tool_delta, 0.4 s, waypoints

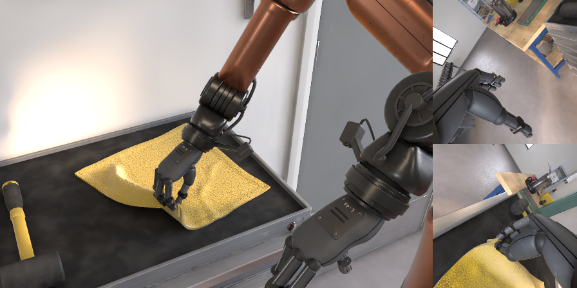R -66 624 708, -5 100 -3, -79 -6 -61, 0, tips 14 36 102, 18 49 105, 3 48 104, -10 45 103. L 107 430 360, 0 100 0, 88 0 47, 81, tips 13 10 103, 18 -89 104, 3 -89 105, -11 -90 102. Camera 1661, 1 57 82, 100 -2 0

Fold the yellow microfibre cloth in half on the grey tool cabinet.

R503425454479501502500t501509496i499492497m500498499r500501500 L500501500500500500500
